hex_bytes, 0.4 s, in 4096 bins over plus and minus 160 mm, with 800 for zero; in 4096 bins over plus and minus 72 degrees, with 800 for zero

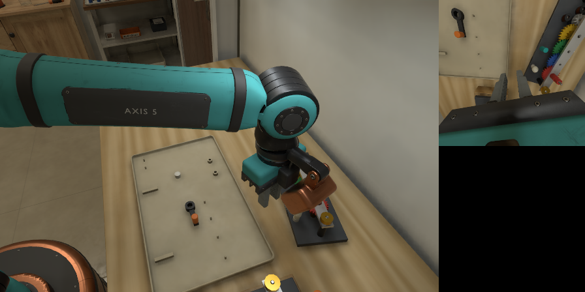R 81 459 337, 0 100 0, 80 0 60, 21. Camera 1381, -3 69 73, 100 4 0

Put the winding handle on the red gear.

8B47778127F97FF636C76
